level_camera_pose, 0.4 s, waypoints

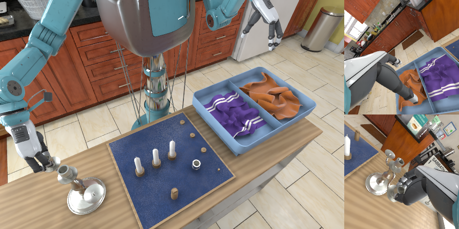R -371 529 275, -1 100 1, 40 1 -92, 20, tips 15 29 124, 24 63 125, 5 64 125. L 316 341 658, 0 100 0, -70 0 72, 96, tips 15 12 123, 21 -106 124, 4 -106 125. Base. Camera 713, 1 75 66, 100 -2 0
R407632319499600501540501408020t500500500i500500500m500500500 L579585415500600500430500572096t500500500i500500500m500500500 B500500500

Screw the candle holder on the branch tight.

R408632319500600500452500412005t504530488i497485495m500484493
